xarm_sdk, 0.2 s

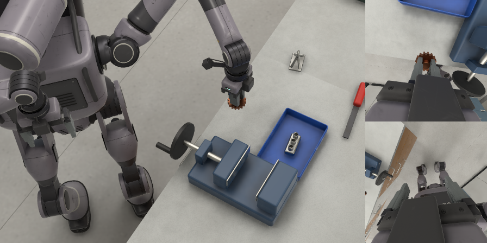R 339 38 340, 0 0 -100, 0 -100 0, 94. L 217 546 124, 0 0 -100, 70 -71 0, 20. Camera 1112 306 1507, -53 4 -85, 21 97 -9
right.set_servo_cartesian([339.2, 37.6, 339.5, -180.0, 0.0, 0.0])
right.set_gripper_position(850)
left.set_servo_cartesian([216.7, 546.3, 124.3, 180.0, -0.2, 44.8])
left.set_gripper_position(182)

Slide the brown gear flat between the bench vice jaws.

right.set_servo_cartesian([339.1, 37.6, 339.5, -180.0, 0.0, 0.0])
left.set_servo_cartesian([224.8, 545.0, 141.3, 180.0, -0.2, 44.8])
left.set_gripper_position(0)
